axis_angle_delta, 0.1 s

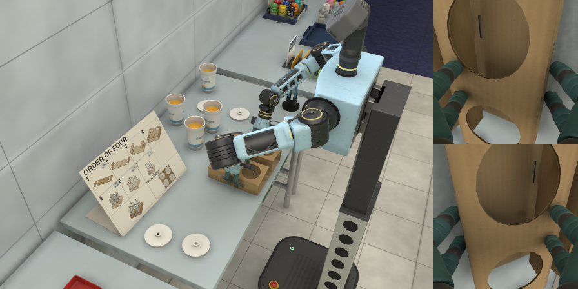R 370 -89 63, 0 44 -90, -1 90 44, 88, tips 19 -52 131, 19 53 131, -19 53 131, -19 -52 131. L 370 88 61, 0 -46 -89, 0 89 -46, 88, tips 19 52 131, 19 -52 131, -19 -52 131, -19 52 131. Base. Camera -152 1249 1325, 36 -66 -66, -88 -48 0

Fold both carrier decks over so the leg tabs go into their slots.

right position: 0.0 0.4 -0.2; rotation: -1.00 0.00 0.01 4.3; gripper: 8.6; thumb: 0.0 0.1 0.0; index: 0.0 -0.1 0.0; middle: 0.0 -0.1 0.0; ring: 0.0 0.1 0.0
left position: 0.0 -0.1 -0.5; rotation: 0.94 0.35 -0.02 0.1; gripper: 8.6; thumb: 0.0 0.0 0.0; index: 0.0 0.1 0.0; middle: 0.0 0.2 0.0; ring: 0.0 -0.1 0.0
base: 0.0 0.0 0.0
